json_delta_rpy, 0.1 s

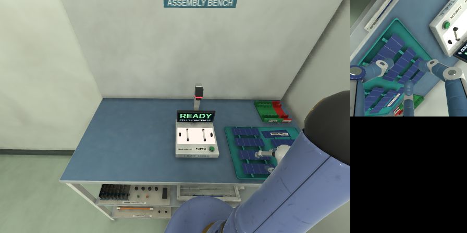R 349 -217 153, 46 23 -86, 84 19 50, 45, tips 0 -37 147, 23 13 147, -23 13 147. Base. Head 0 46. Camera 21 151 736, 70 0 -72, 0 -100 0

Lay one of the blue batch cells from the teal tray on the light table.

{"arm": {"position": {"x": -1.7, "y": -4.8, "z": -16.1}, "rotation": {"roll": 0.4, "pitch": -1.2, "yaw": -3.3}, "grip": 0.22, "thumb": {"thumb_x": 0.0, "thumb_y": 3.7, "thumb_z": 0.2}, "index": {"index_x": -2.8, "index_y": -1.4, "index_z": 0.1}, "middle": {"middle_x": 2.8, "middle_y": -1.4, "middle_z": 0.1}}}
